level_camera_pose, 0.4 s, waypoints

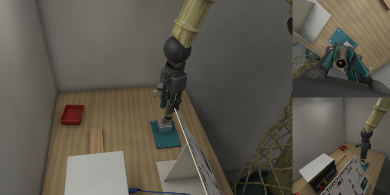R 111 615 712, 0 100 0, -56 0 83, 27. Base. Camera 785, 2 63 77, 100 -4 0
R528654428500600500444500583027 B500500500

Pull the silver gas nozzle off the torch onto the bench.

R528646428499600500444500583000
